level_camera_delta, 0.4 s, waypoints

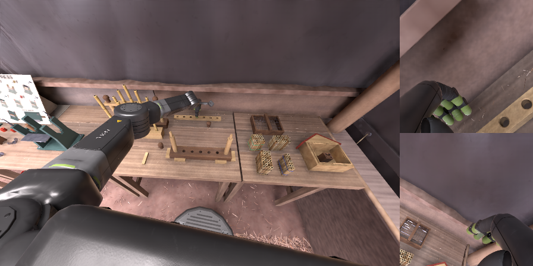R 460 35 268, 0 100 1, 17 0 98, 96, tips 15 -12 123, 21 106 124, 4 106 125, -13 107 122, -28 104 102. L -15 603 638, 1 100 7, -15 7 -99, 49, tips 15 -15 124, 21 -78 125, 4 -79 125, -13 -79 122, -28 -81 109. Base. Head 10 52. Camera 666, 0 79 61, 100 0 0

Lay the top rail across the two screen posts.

R500500500 L497548499500499500499t500500500i500500500r500500500l500501500 B500500500
